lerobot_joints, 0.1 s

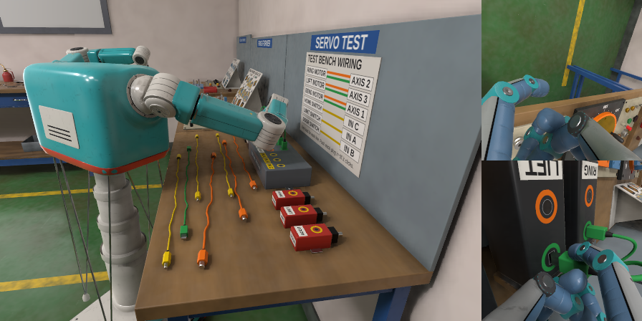R joints 45 53 -33 81 87 -46 22, 645 -281 913, 61 56 -57, 78 -29 55, 0, tips 0 26 79, 18 0 126, 0 19 126, 15 0 92. L joints 85 71 -68 115 70 -108 -22, 484 359 1030, 32 47 -82, -25 88 41, 0, tips 0 -26 79, 25 0 123, 0 -25 124, 15 0 92. Torso joints 401. Base. Camera -492 -868 1256, 78 49 -39, 54 -84 0
{"right_j1.pos": 45.5, "right_j2.pos": 53.4, "right_j3.pos": -32.7, "right_j4.pos": 80.9, "right_j5.pos": 86.8, "right_j6.pos": -45.7, "right_j7.pos": 22.0, "right_grip.pos": 0, "right_thumb_x.pos": 0.0, "right_thumb_y.pos": 25.8, "right_thumb_z.pos": 78.8, "right_index_x.pos": 17.7, "right_index_y.pos": 0.0, "right_index_z.pos": 125.9, "right_middle_x.pos": 0.0, "right_middle_y.pos": 19.3, "right_middle_z.pos": 126.2, "right_ring_x.pos": 14.7, "right_ring_y.pos": 0.0, "right_ring_z.pos": 91.9, "left_j1.pos": 85.3, "left_j2.pos": 70.6, "left_j3.pos": -67.6, "left_j4.pos": 115.1, "left_j5.pos": 69.7, "left_j6.pos": -107.5, "left_j7.pos": -22.2, "left_grip.pos": 0, "left_thumb_x.pos": 0.0, "left_thumb_y.pos": -26.0, "left_thumb_z.pos": 78.9, "left_index_x.pos": 25.1, "left_index_y.pos": 0.0, "left_index_z.pos": 123.1, "left_middle_x.pos": 0.0, "left_middle_y.pos": -24.6, "left_middle_z.pos": 123.7, "left_ring_x.pos": 14.7, "left_ring_y.pos": 0.0, "left_ring_z.pos": 92.4, "t1.pos": 401.2, "forward.pos": 0.0, "left.pos": 0.0, "turn_left.pos": 0.0}

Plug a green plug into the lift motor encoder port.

{"right_j1.pos": 45.5, "right_j2.pos": 53.2, "right_j3.pos": -32.8, "right_j4.pos": 80.8, "right_j5.pos": 86.7, "right_j6.pos": -45.6, "right_j7.pos": 22.0, "right_grip.pos": 0, "right_thumb_x.pos": 0.0, "right_thumb_y.pos": 22.9, "right_thumb_z.pos": 84.4, "right_index_x.pos": 7.1, "right_index_y.pos": 1.0, "right_index_z.pos": 121.9, "right_middle_x.pos": 0.0, "right_middle_y.pos": 7.2, "right_middle_z.pos": 121.7, "right_ring_x.pos": 18.8, "right_ring_y.pos": 0.0, "right_ring_z.pos": 83.3, "left_j1.pos": 85.3, "left_j2.pos": 70.6, "left_j3.pos": -67.6, "left_j4.pos": 115.0, "left_j5.pos": 69.7, "left_j6.pos": -107.5, "left_j7.pos": -22.2, "left_grip.pos": 0, "left_thumb_x.pos": 0.0, "left_thumb_y.pos": -23.4, "left_thumb_z.pos": 84.6, "left_index_x.pos": 25.2, "left_index_y.pos": 0.0, "left_index_z.pos": 123.4, "left_middle_x.pos": 0.0, "left_middle_y.pos": -24.4, "left_middle_z.pos": 123.8, "left_ring_x.pos": 17.8, "left_ring_y.pos": 0.0, "left_ring_z.pos": 83.8, "t1.pos": 401.2, "forward.pos": 0.2, "left.pos": 0.0, "turn_left.pos": 0.0}
